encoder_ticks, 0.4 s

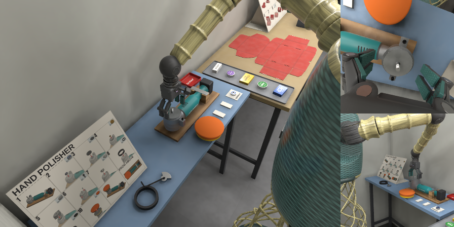R joints 108 33 47 110 94 54 -109, 672 -125 130, 0 0 -100, 0 100 0, 106. Torso joints 804. Base. Camera 162 527 929, 44 -55 -71, -80 -59 -4
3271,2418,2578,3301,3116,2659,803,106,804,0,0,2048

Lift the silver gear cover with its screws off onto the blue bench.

3247,2406,2570,3287,3097,2641,813,101,804,0,0,2048
